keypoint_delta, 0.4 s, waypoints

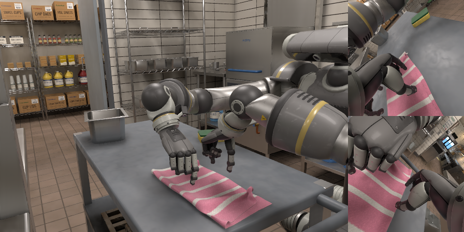R 13 291 589, 0 100 0, 54 0 -84, 31, tips 13 9 104, 13 69 105, 5 37 63, -9 34 55, -18 32 50. L 107 292 648, 0 100 0, 54 0 -84, 32, tips 13 -8 104, 13 -70 105, 5 -36 62, -8 -34 56, -18 -33 50. Camera 1201, -1 24 97, 100 4 0

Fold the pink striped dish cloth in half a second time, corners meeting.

R500537501497500504502500496t500500500m500500500r500500500l500500500 L500536499503501497498501505t500500500i500499500m500500500r500499500l499500499
